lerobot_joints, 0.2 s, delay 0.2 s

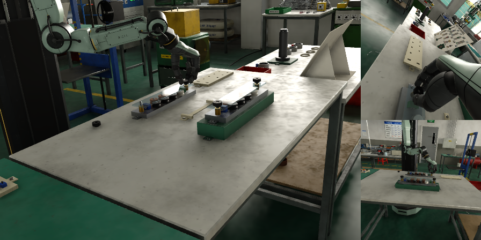R joints -44 2 99 21 -70 -36, 369 397 60, 1 0 -100, 21 98 0, 17, tips 20 36 148, 31 73 150, 8 72 150, -13 48 75. Torso joints 755. Base. Camera 1269 -639 435, -63 69 -37, 76 65 -6
{"j1.pos": -44.1, "j2.pos": 1.6, "j3.pos": 99.0, "j4.pos": 20.7, "j5.pos": -69.6, "j6.pos": -35.7, "grip.pos": 15, "thumb_x.pos": 19.6, "thumb_y.pos": 36.4, "thumb_z.pos": 148.2, "index_x.pos": 30.9, "index_y.pos": 73.1, "index_z.pos": 149.6, "middle_x.pos": 7.7, "middle_y.pos": 72.5, "middle_z.pos": 150.0, "ring_x.pos": -13.2, "ring_y.pos": 48.5, "ring_z.pos": 75.2, "t1.pos": 754.9, "forward.pos": 0.0, "left.pos": 0.0, "turn_left.pos": 0.0}

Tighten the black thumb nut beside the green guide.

{"j1.pos": -45.7, "j2.pos": 0.2, "j3.pos": 100.7, "j4.pos": 16.0, "j5.pos": -67.0, "j6.pos": -26.3, "grip.pos": 2, "thumb_x.pos": 22.2, "thumb_y.pos": 62.3, "thumb_z.pos": 139.3, "index_x.pos": 28.6, "index_y.pos": 60.0, "index_z.pos": 145.7, "middle_x.pos": 6.7, "middle_y.pos": 58.3, "middle_z.pos": 144.0, "ring_x.pos": -13.2, "ring_y.pos": 49.5, "ring_z.pos": 70.2, "t1.pos": 754.9, "forward.pos": 0.1, "left.pos": 0.0, "turn_left.pos": 0.0}
